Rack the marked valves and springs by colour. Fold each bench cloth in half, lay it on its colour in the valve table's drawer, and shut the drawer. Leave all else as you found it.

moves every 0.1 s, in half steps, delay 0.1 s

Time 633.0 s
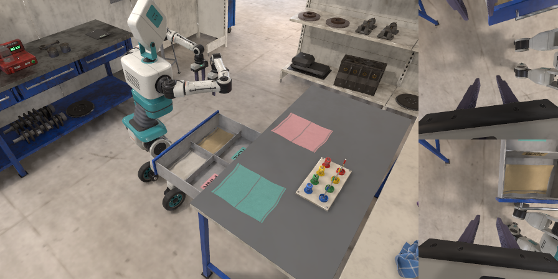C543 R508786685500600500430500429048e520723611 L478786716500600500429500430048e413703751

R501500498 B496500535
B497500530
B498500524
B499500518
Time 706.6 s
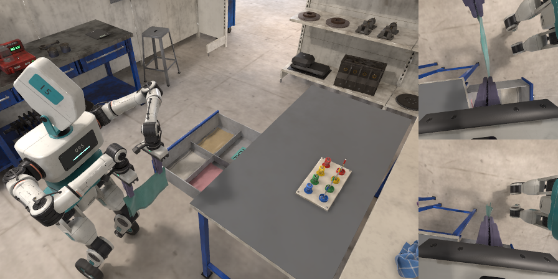C543 R400762445500600500424500565002e344709393 L429762478501600500424501565002e420696553

B446501474
B452501477
B458501480
B464501483
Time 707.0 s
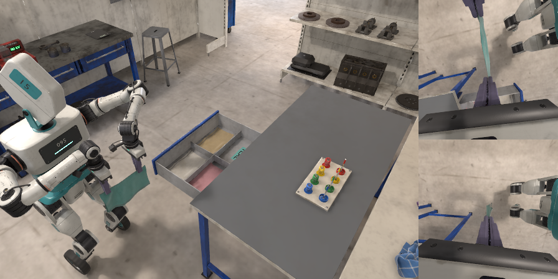C543 R375762450500600500429500571002e318709402 L406762481501600500430501571002e404696556

R502502501 L502502501 B472501486
B480500490
R503502500 B487500494
hold
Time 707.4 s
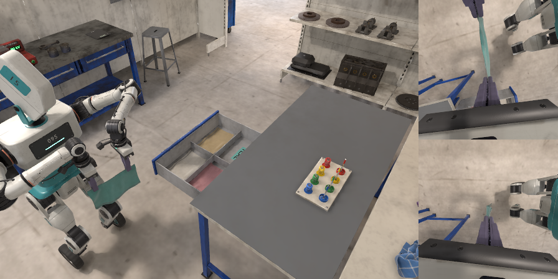C543 R364762453500600500432500573002e307709406 L396762483501600500432501574002e398696558

B500500503
B501500510
B501500517
B501500523
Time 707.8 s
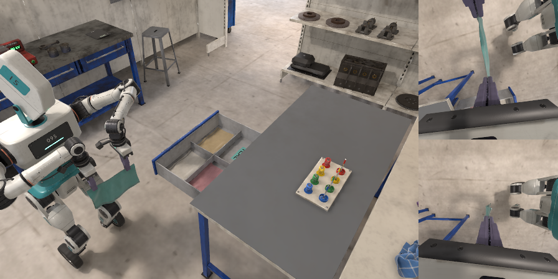C543 R365762455500600500431500572002e309709408 L396762485501600500431500572002e397696561

B501500530
L502500501 B501500537
R502500501 B501500543
B502500549
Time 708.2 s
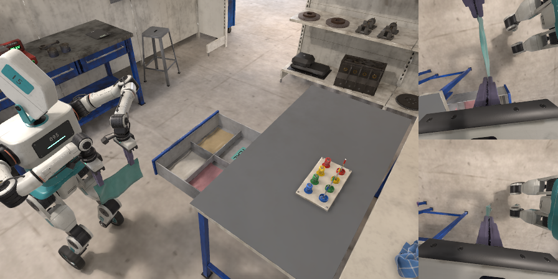C543 R371762464500600500424500565002e322709411 L400762497501600500424501565002e392696574

B503500555
B503500560
B503500564
B503500568
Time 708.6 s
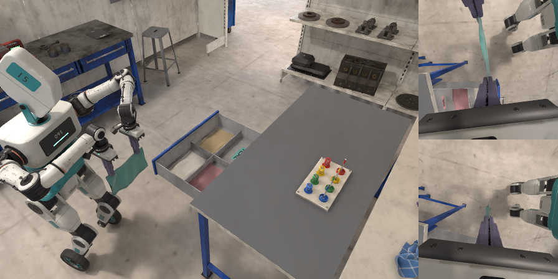C543 R380762477500600500415500553002e337709417 L403762514501600500415501553002e385696587

L500500503 B503500572
B503501575
R500500503 B504501578
B504500580
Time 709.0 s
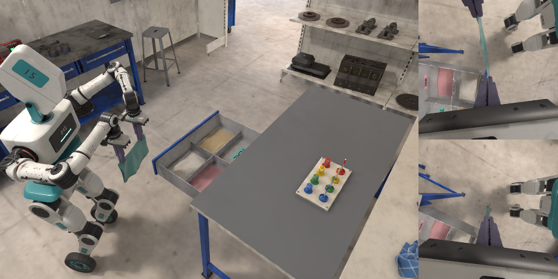C543 R388762499500600500406500533002e360709431 L402762541501600500406501533002e369696608

R500500500 B504500581
B504500582
B504500583
B504500582
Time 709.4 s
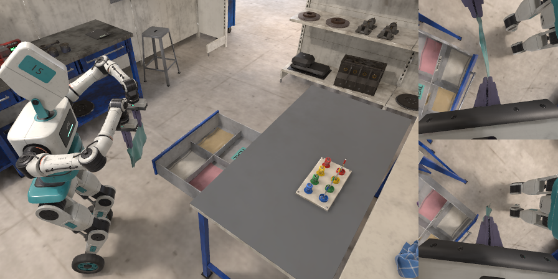C543 R391762529500600500400500505002e385709459 L393762573501600500400501506002e339696630

B504501581
B503501580
B503500578
B503500575
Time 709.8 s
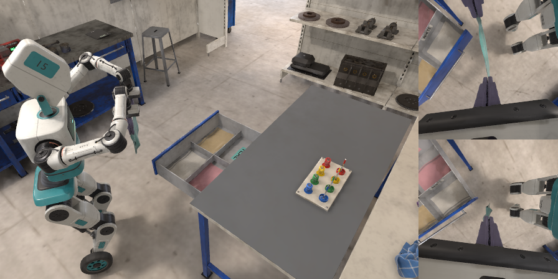C543 R387762556500600500402500480002e398709486 L378762599501600500402501481002e311696640

B504500572
B504500568
L500500500 B503500564
B502500559
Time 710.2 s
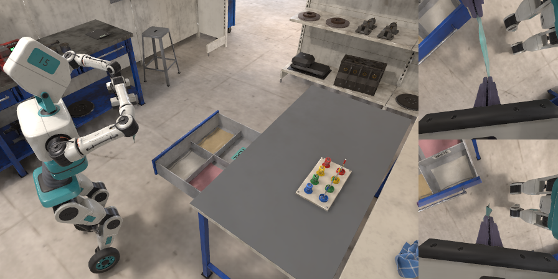C543 R379762575500600500408500461002e404709505 L362762615501600500407501462002e292696643

B502500554
L501500498 B503500549
R501500498 B503500543
B502500537
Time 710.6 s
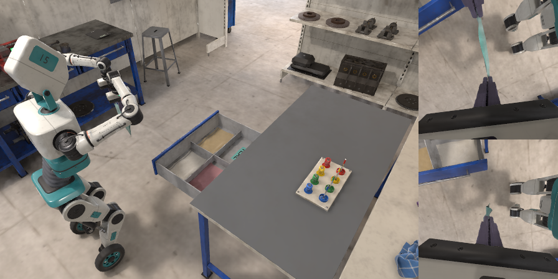C543 R370762590500600500416500446002e405709526 L346762627501600501415501447002e273696642

B501500530
B501500523
B501500516
R503500500 L503500500 B500500510
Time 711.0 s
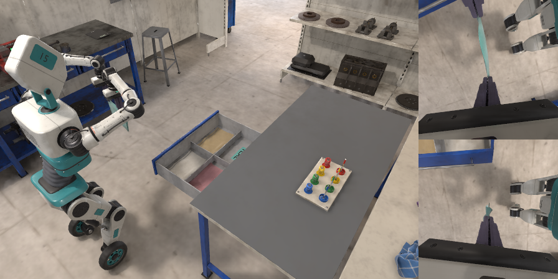C543 R363762598500600500422500438002e405709539 L336762633500600501421501439002e260696640

B501500504
B505500500
B511500499
R502502501 B518500500
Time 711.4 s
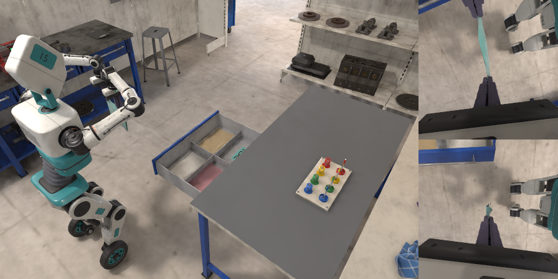C543 R363762600500600500422500437002e406709541 L335762634500600501422501438002e261696642

B525500500
B532500500
B539500500
B544500500
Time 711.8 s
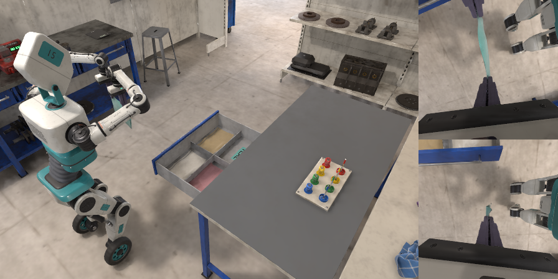C543 R371762609500600500422500437002e415709551 L343762643500600501422501438002e270696652

B549500500
B554500500
B558500500
B562500499
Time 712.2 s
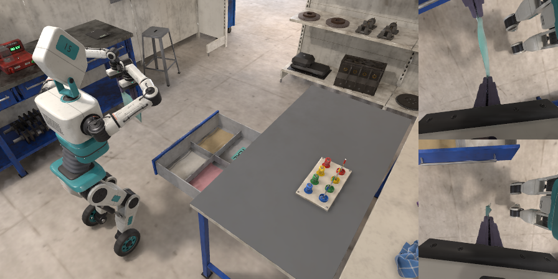C543 R385762627500600500422500437002e430709570 L358762661500600501422501438002e285696671

B565500499
B568500500
B570500500
B571500500
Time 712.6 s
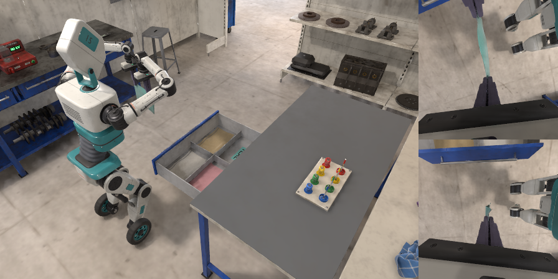C543 R404762650500600500422500437002e449709593 L376762684500600501422501438002e304696694

B571500500
B570500499
B569500499
B568500500
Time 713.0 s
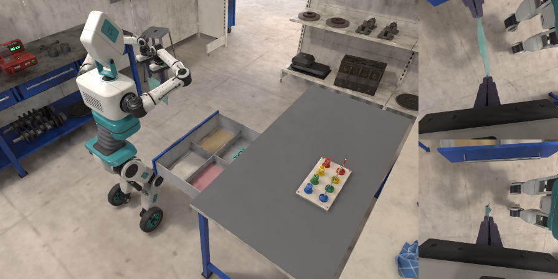C543 R421762671500600500422500437002e464709611 L394762705500600501422501438002e319696712

B566500500
B562500500
B559500500
B555500499
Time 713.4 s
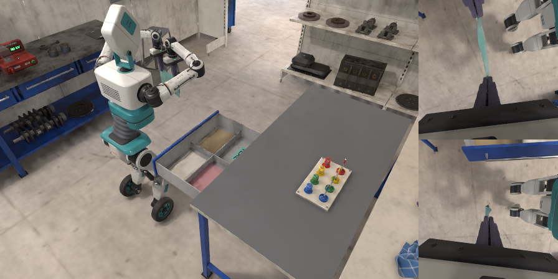C543 R440762694500600500422500437002e483709633 L413762728500600501422500438002e338696735

B550500499
B544500500
B538500500
B532500500
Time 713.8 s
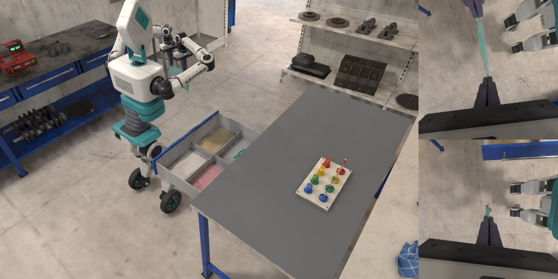C543 R456762713500600500422500437002e499709654 L429762747500600500422500438002e355696756

B526500500
B520500500
B513500500
hold
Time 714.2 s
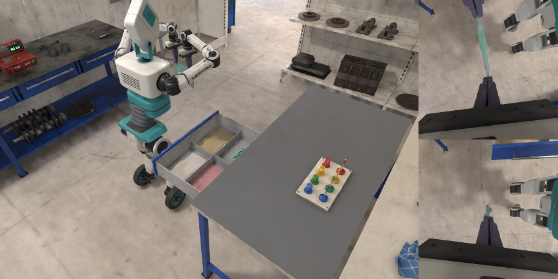C543 R463762721500600500422500437002e505709661 L435762755500600500421500438002e361696763

hold
hold
hold
hold
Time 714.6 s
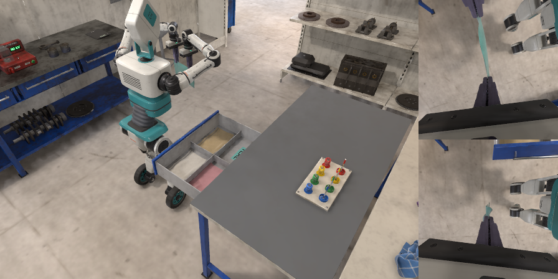C543 R463762721500600500422500437002e505709661 L435762755500600501421501438002e361696763

hold
hold
hold
hold
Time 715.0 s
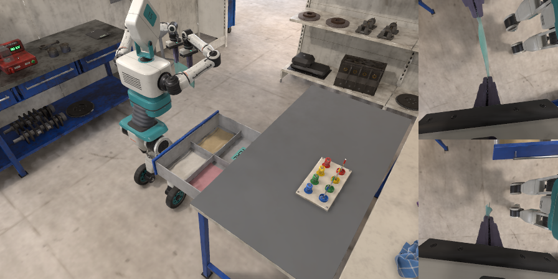C543 R463762721500600500422500437002e505709661 L436762755500600501422501438002e361696763

hold
hold
hold
hold
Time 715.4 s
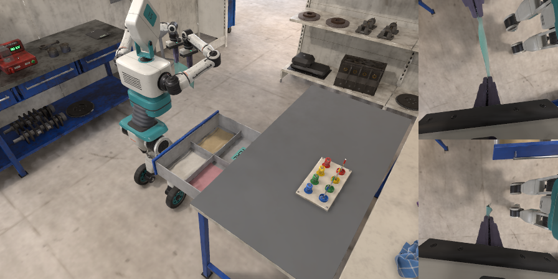C543 R463762721500600500422500437002e505709661 L436762755500600501422501438002e361696763

hold
hold
hold
hold
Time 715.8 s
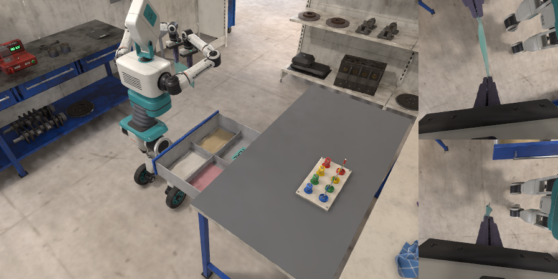C543 R463762721500600500422500437002e505709661 L436762755500600501422501438002e361696763

hold
hold
hold
B500500497
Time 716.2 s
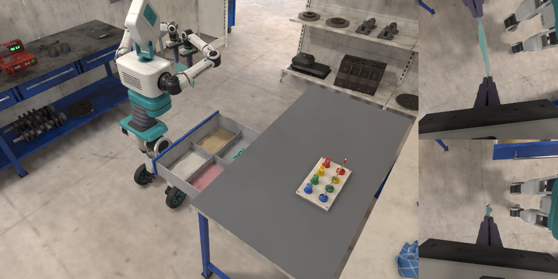C543 R463762721500600500422500437002e505709661 L436762755500600501422501438002e361696763

B501500491
B502500484
B504500476
L501500498 B505500468
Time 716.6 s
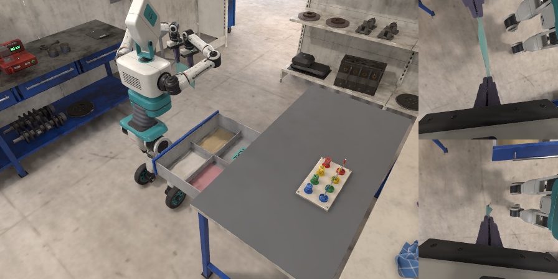C543 R465762720500600500420500440002e506709658 L439762754500600501420501440002e364696764

R501500498 B506500462
B507500456
B508499449
L503500500 B509499443
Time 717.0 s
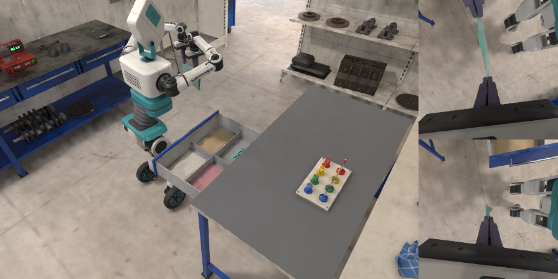C543 R477762711500600500413500451002e509709642 L455762749500600501413501451002e386696769

B510499438
R501500498 B511500434
B511500430
B512499426
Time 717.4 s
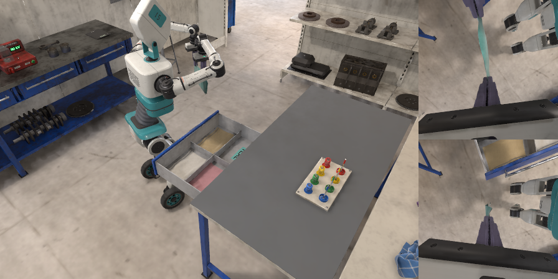C543 R490762698500600500406500466002e510709627 L475762739500600501406500467002e407696771

B512499423
B513499420
B513499419
B513499418
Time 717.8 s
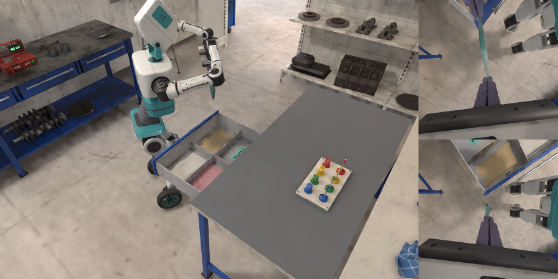C543 R505762674500600500400500492002e505709597 L502762718500600500400500493002e449696765

B513499418
B513499419
B512499420
B512499422
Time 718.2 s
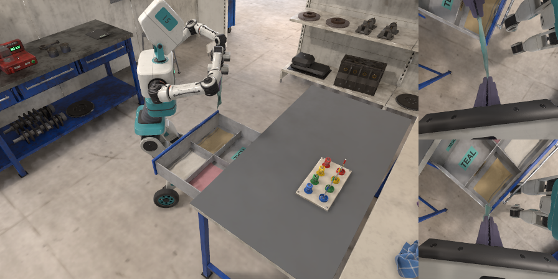C543 R513762648500600500402500518002e494709574 L521762691500600500402500518002e481696750

B512499424
B512499427
B511499431
B510500436
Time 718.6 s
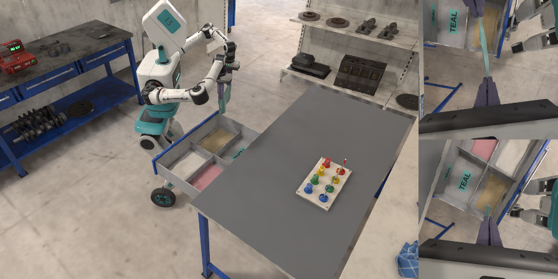C543 R515762623500600500408500540002e479709556 L532762663500600500409500540002e507696730

B509500441
B509500446
B508499452
B506499458
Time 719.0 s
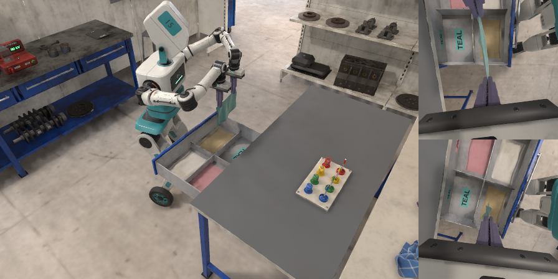C543 R512762607500600500416500554002e469709547 L536762643501600500416500554002e519696716

B505500465
R500500503 L500500503 B505500472
B504500479
B502500487
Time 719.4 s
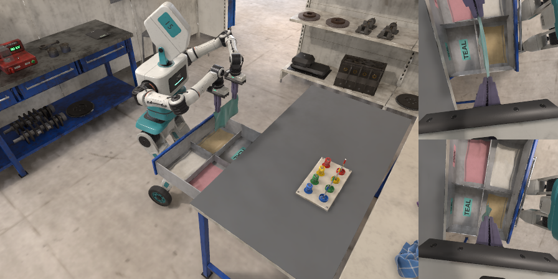C543 R509762594500600500423500564002e458709540 L537762628501600500423501564002e530696702

L499500502 B501500494
hold
hold
hold
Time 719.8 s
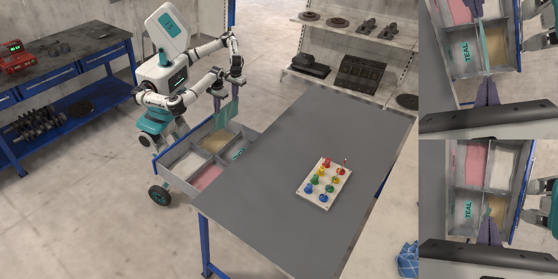C543 R508762593500600500424500565002e457709540 L537762626501600500424501565002e530696701

hold
hold
hold
R505502494498500499500 L505502494498500499500
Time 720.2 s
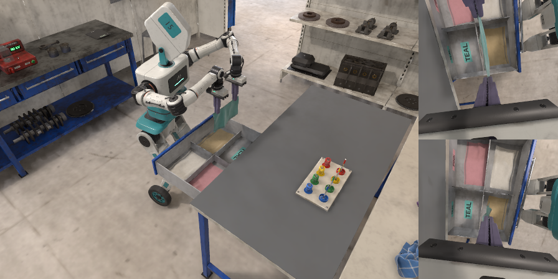C543 R509762593500600500424500565002e457709540 L537762626501600500424501565002e530696701

R513504485 L513502485
R520504475497500497500 L519504477498500496500
R524506468497500495500 L526506469497500495500
R532510462495500493500 L532508462494500495500
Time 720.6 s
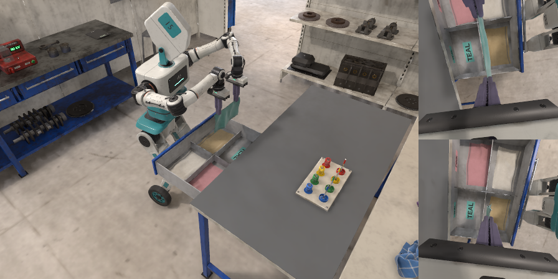C543 R512763589502600498424502565002e457709539 L540763622503600499424503565002e531697697

R537512455494500492500 L540508455494500492500
R542512452494500492500 L545510452492500491500e501504464
R545510449492500491500 L547510450492500491500e499504463
R547510450492500491500 L545512449492500491500e499510460
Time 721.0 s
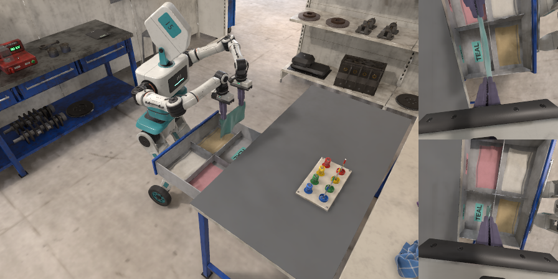C543 R519765580506600495424508564002e456710538 L548764613507600495424509565002e531698691

R548510452492500491500 L545514449492498491500e499514460
R547510450492500491500 L547514450492500491500e499514460
R544512451492500491500 L544516453492500491500
R539524457492500491500 L538526461492500491500
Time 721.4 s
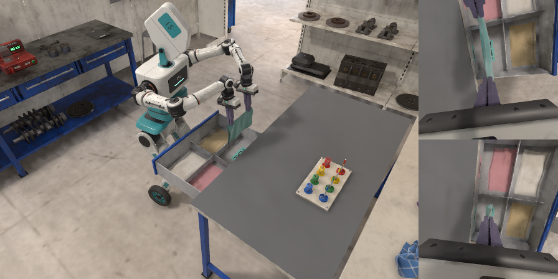C543 R529767569512599490425516564002e457712539 L558767602512599490425516564002e531701682

R531538466492498491500 L528534469492500491500
R521544478494500492500 L519542480492500491500
R513546487494500492500 L510546488492500491500
R511548493494500492500 L506548492494500492500
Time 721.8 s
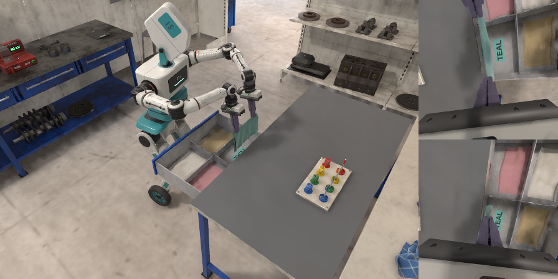C543 R537776561519597484426525562002e457716538 L564776595519597484426525563002e532707678

R509548495495500493500 L506548492495500493500e505514504
R509548495495500493500 L506546492494500495500e505514504
R509546495495500493500 L505546494494500495500e505516504
R507542495495500493500 L508542494495500493500
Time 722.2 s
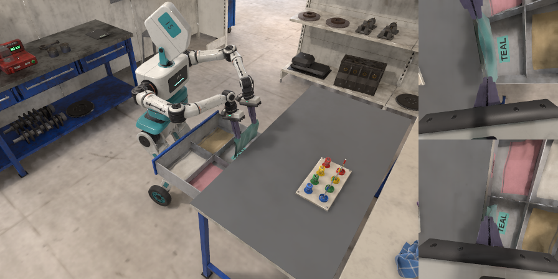C543 R539787560524595480427531561002e457721537 L566787593524595480428532561002e533711679

R506536492497500495500 L509536495497500495500
R506534492498500496500 L508532494497500497500
R508530491 L511528493497500497500
R508528491498500499500 L511526493
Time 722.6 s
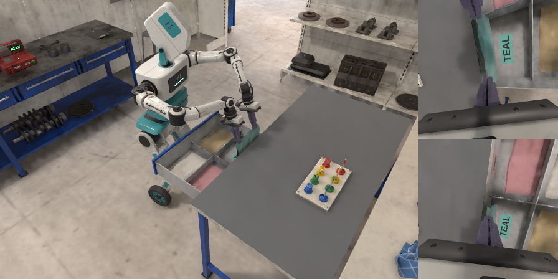C543 R540794559527594478428535560002e457724537 L568794592527594477429535561002e534714679

R508526494498500499500 L508526494498500499500
R508524494497500497500 L509524492
R506524492 L508524494500500497500
R505522494 L507522495498500496500
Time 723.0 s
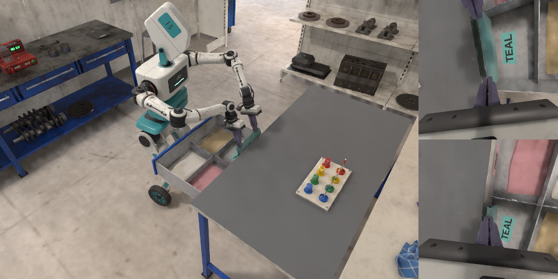C543 R542800557528593476429537560002e458728537 L570800590528593476429537560002e534718676

R507516495500500497500 L507518495
R504510498 L504510498
hold
hold
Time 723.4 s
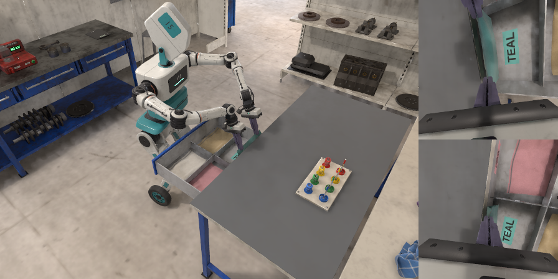C543 R543804556529593476429538560002e458730537 L571803589529592476430538560002e534720676

hold
hold
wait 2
R499504502 L497506500
R495510503 L495512503
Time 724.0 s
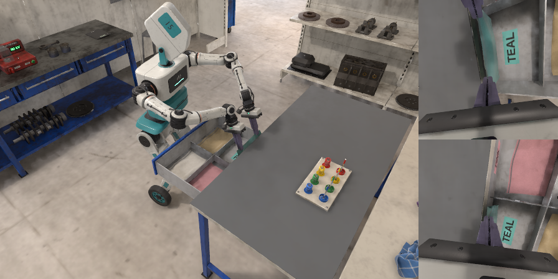C543 R543804556529593476429538560002e458729537 L571803590529592476430538560002e534720676

R493516505 L493516505
R492516506 L492516506
R491516508 L491518508
R490518509 L490518509
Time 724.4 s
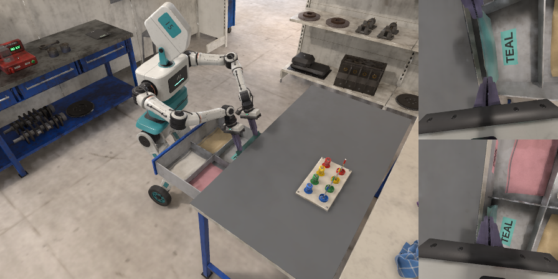C543 R541807557529593476429538560002e457731537 L569807591529592476430538560002e534721677

R490520509 L490518509e501496506
R490520509 L488518508
R487520510502500501500 L487516510502500501500
R484520510 L486520514
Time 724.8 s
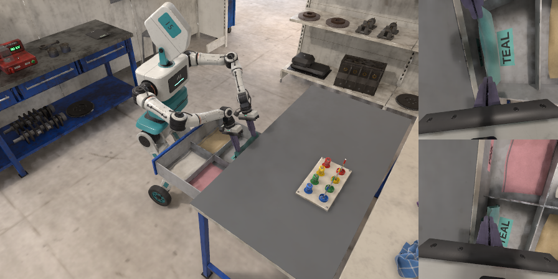C543 R539811559529593476429538560002e457733537 L567811593529592476430538560002e534721678

R485520511500500503500 L486520514500500503500
R485520511500500503500 L486520514500500503500
R484520513502500501500 L486522514502500501500
R483522512502500501500 L486522514502500501500
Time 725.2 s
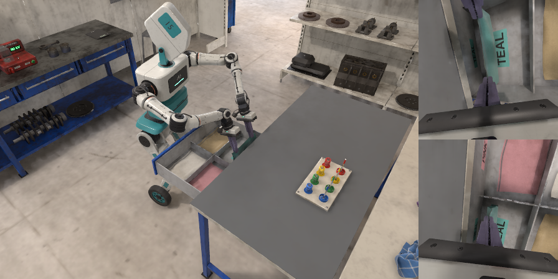C543 R536816562528593477429536560002e456735537 L563815596528593476429536560002e535723680

R483522512 L484522513502500501500
R484522513502500501500 L486522514502500501500
R485520511 L487520513502500501500
R490514509 L491514508
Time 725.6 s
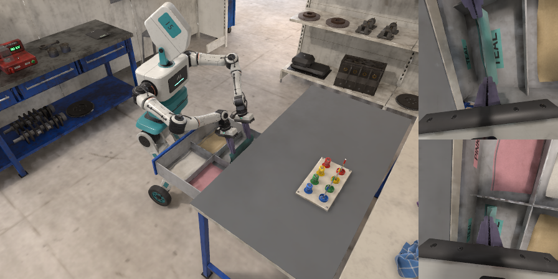C543 R533820564527594478428535560002e456737536 L560820598527594477429535561002e535724681

R496508505 L495506506
R499502502
hold
L501500498
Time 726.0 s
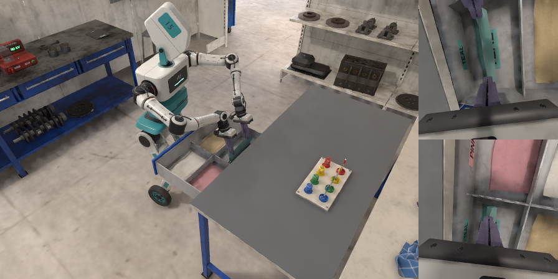C543 R531822566527594478428535560002e456738536 L559822600526594477429535561002e535725682

hold
R499502502500500503500 L499502502502500501500
R493506505502500504500 L495506506503500503500
R488512511503500505500 L488512511505500504500
